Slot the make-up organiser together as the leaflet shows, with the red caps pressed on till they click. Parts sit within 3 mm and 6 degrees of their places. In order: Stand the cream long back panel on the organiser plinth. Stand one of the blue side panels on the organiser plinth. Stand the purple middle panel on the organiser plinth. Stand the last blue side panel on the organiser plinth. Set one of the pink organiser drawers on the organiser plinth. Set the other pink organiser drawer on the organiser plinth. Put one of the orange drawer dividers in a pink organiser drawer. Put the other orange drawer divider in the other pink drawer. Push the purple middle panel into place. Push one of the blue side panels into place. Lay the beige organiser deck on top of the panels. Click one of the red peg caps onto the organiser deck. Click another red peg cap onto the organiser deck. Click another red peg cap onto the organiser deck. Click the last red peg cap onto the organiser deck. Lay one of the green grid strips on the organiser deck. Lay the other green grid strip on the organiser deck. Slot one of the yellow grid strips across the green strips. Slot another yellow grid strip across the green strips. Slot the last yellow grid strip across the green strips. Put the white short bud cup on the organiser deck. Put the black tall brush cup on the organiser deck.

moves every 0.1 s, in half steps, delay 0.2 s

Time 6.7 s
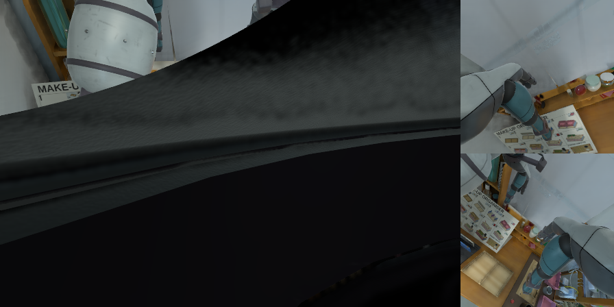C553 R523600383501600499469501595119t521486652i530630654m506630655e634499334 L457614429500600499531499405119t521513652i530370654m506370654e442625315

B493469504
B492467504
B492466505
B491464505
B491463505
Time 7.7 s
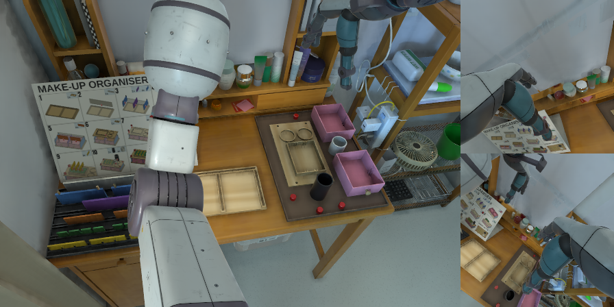C553 R556600386501600499466501594119t521486652i530630654m506630655e666499341 L488614430500600499534499406119t521513652i530370654m506370654e476625315

B491460505
B491461505
B491462505
B491463505
B491464505
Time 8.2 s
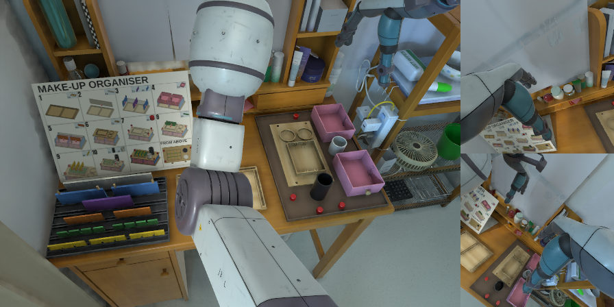C553 R574600389501600499464501593119t521486652i530630654m506630655e686499345 L506614431500600499536499407119t521513652i530370654m506370654e496625316

B492466505
B492468504
B493470504
B493472504
B494475503
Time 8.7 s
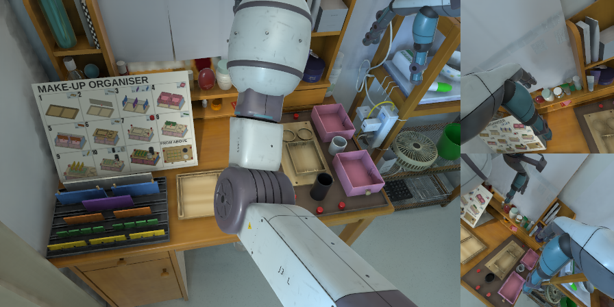C553 R592600391501600499462501593119t521486652i530630654m506630655e706499351 L522614432500600499537499407119t521513652i530370654m506370654e517625317

B495478503
B496480502
B496483502
B496487502
B497490502
